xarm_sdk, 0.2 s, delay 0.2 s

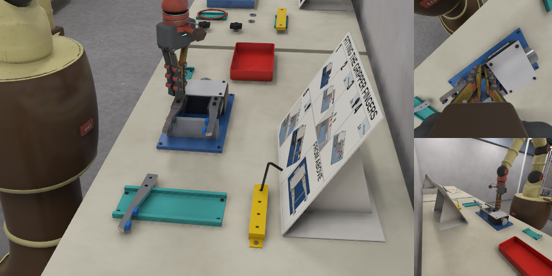R 445 72 91, 0 0 -100, 36 93 0, 8. Base. Camera 984 -1097 691, -32 80 -50, 93 36 -1
arm.set_servo_cartesian([445.4, 72.5, 91.4, -179.8, -0.2, 158.9])
arm.set_gripper_position(50)
base.move(0.0, 0.0, 0.0)

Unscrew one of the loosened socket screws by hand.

arm.set_servo_cartesian([445.3, 70.8, 93.8, -179.7, -0.3, 174.9])
arm.set_gripper_position(39)
base.move(0.2, -0.2, 0.0)
